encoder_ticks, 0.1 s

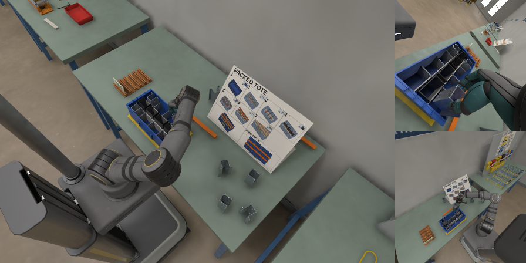R joints -112 -55 -91 112 -32 59 -60, 416 70 154, 2 -12 -99, 0 99 -12, 29, tips 13 18 104, 18 60 105, 3 60 105. Torso joints 585. Base. Camera 61 -450 1031, 36 39 -85, 74 -67 0
779,1420,1018,3328,1686,2714,1360,29,13,18,104,18,60,105,3,60,105,585,0,0,2048

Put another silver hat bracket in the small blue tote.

776,1417,1008,3333,1680,2703,1359,15,14,36,99,18,47,102,3,53,103,585,0,0,2048
